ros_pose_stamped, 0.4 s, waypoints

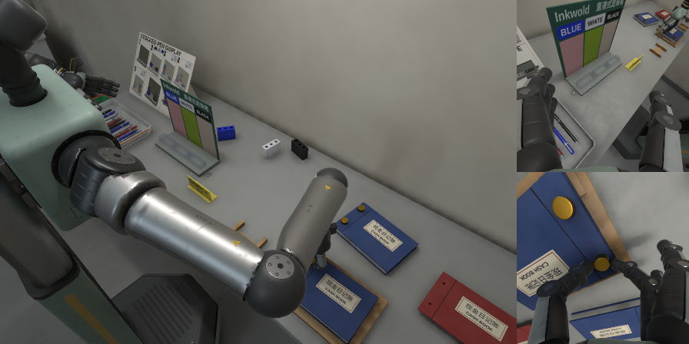R 419 -470 56, 0 0 -100, 39 92 0, 22, tips 0 -22 145, 23 78 145, 0 18 146, -23 77 145. L 300 399 262, 54 -66 -51, -71 -69 14, 126, tips 0 76 145, 23 -74 147, 0 -74 147, -23 -74 147. Base. Camera -13 -738 900, 47 52 -71, 72 -70 -4
right_pose: {position: {x: 0.4187, y: -0.4700, z: 0.0557}, orientation: {x: -0.199, y: -0.980, z: -0.001, w: 0.002}}
right_gripper: {position: 0.0219}
right_thumb: {thumb_x: 0.0000, thumb_y: -0.0216, thumb_z: 0.1450}
right_index: {index_x: 0.0230, index_y: 0.0778, index_z: 0.1449}
right_middle: {middle_x: 0.0000, middle_y: 0.0180, middle_z: 0.1462}
right_ring: {ring_x: -0.0230, ring_y: 0.0773, ring_z: 0.1451}
left_pose: {position: {x: 0.3001, y: 0.3989, z: 0.2617}, orientation: {x: 0.813, y: -0.309, z: 0.428, w: 0.246}}
left_gripper: {position: 0.1261}
left_thumb: {thumb_x: 0.0000, thumb_y: 0.0757, thumb_z: 0.1449}
left_index: {index_x: 0.0230, index_y: -0.0741, index_z: 0.1465}
left_middle: {middle_x: 0.0000, middle_y: -0.0741, middle_z: 0.1465}
left_ring: {ring_x: -0.0230, ring_y: -0.0741, ring_z: 0.1465}
base: {forward: 0.0000, left: 0.0000, turn_left: 0.000}

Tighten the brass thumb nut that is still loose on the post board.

right_pose: {position: {x: 0.4185, y: -0.4697, z: 0.0515}, orientation: {x: -0.101, y: -0.995, z: -0.001, w: 0.003}}
right_gripper: {position: 0.0383}
right_thumb: {thumb_x: 0.0000, thumb_y: -0.0291, thumb_z: 0.1450}
right_index: {index_x: 0.0230, index_y: 0.0979, index_z: 0.1329}
right_middle: {middle_x: 0.0000, middle_y: 0.0274, middle_z: 0.1462}
right_ring: {ring_x: -0.0230, ring_y: 0.0988, ring_z: 0.1318}
left_pose: {position: {x: 0.3000, y: 0.3989, z: 0.2618}, orientation: {x: 0.813, y: -0.309, z: 0.428, w: 0.246}}
base: {forward: 0.0002, left: -0.0001, turn_left: 0.000}
